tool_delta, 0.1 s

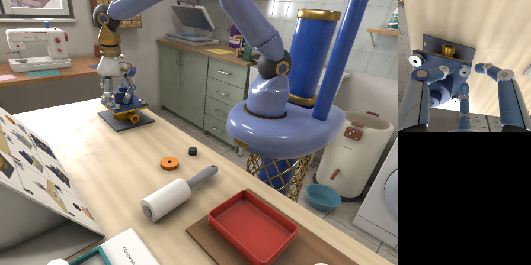R -261 310 761, 0 100 0, -91 0 -42, 45, tips 0 -31 146, 26 15 147, -26 15 147. Base. Camera 410, 3 48 88, 100 -6 0

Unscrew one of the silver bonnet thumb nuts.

R500500510500500500497t500501500i499499500m501499500 B500500500
